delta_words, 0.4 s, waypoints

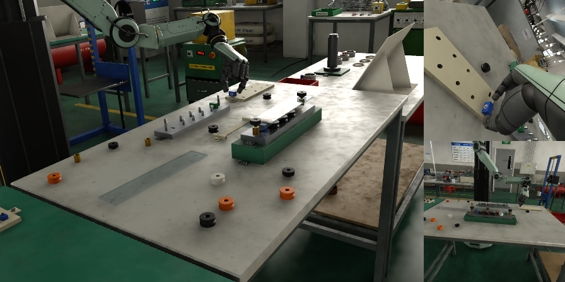R 52 395 1502, -17 94 -30, 79 -5 -61, 23, tips 19 27 149, 20 85 150, 8 52 90, -14 49 80. Base. Camera 435, -2 37 93, 100 6 0

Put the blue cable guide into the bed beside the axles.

R down 6 away 1 tipaway 0 close 2t500503500i500498500m500500500r500500499 B500500500
